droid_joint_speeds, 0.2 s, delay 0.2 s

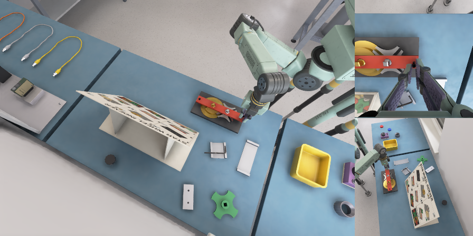R joints 34 102 -65 126 -66 102 -147, 524 181 71, 0 0 -100, -90 44 0, 8. Torso joints 569. Base. Camera 823 507 776, -1 -40 -92, -100 -2 2

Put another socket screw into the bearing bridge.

[0.00, -0.01, -0.01, 0.01, -0.01, -0.01, 0.00, 0.95, 0.000, 0.000, 0.000, 0.00]
